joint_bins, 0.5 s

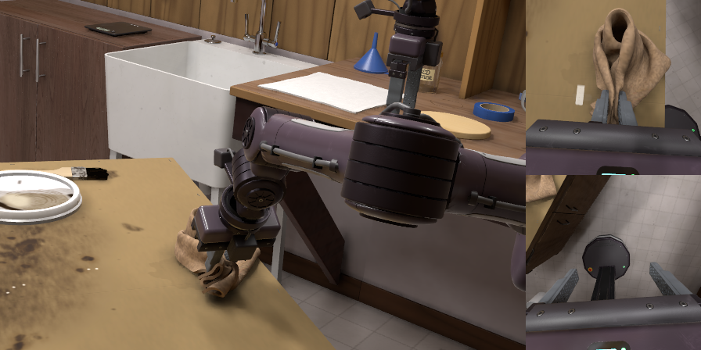R joints 153 31 -109 115 -84 54 167, 359 -109 1166, 0 0 -100, 0 -100 0, 110. L joints 117 57 -122 114 -46 4 102, 532 163 949, 36 -36 -86, -71 -71 0, 13. Torso joints 684. Camera 105 1173 1492, 33 -88 -34, -92 -38 11

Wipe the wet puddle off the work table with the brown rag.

128 128 128 128 128 128 128 255 126 134 128 111 126 140 110 16 128
